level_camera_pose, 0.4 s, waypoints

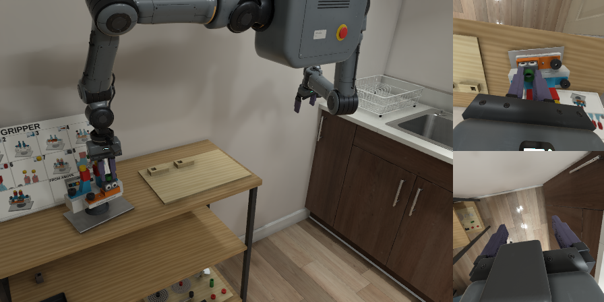R 423 611 1676, 3 95 31, 82 -21 54, 94. L -358 611 961, 0 100 0, -86 0 -50, 22. Base. Camera 775, 2 47 88, 100 -4 0
R606653669503595531582479554094 L411653490500600500414500450022 B500500500

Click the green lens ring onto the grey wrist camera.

L411655490500600500414500450000
